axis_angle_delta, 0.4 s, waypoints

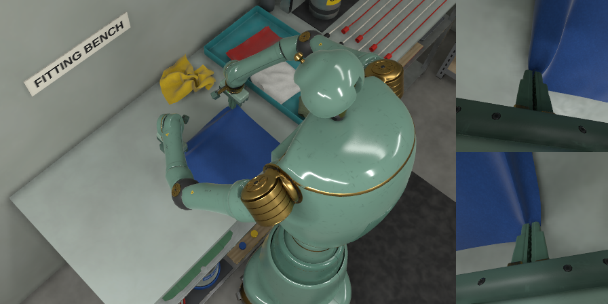R 568 -157 791, 6 0 -100, 100 -1 6, 2. L 567 158 803, 6 0 -100, -100 1 -6, 2. Base. Camera -160 648 2330, 34 -36 -87, -72 -69 1

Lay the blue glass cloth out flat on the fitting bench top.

right position: 0.0 -0.2 -0.1; rotation: -0.24 -0.87 -0.43 0.2; gripper: 0.4
left position: 0.0 0.1 0.1; rotation: -0.28 0.90 0.33 0.1; gripper: 0.5
base: 0.0 0.0 0.0
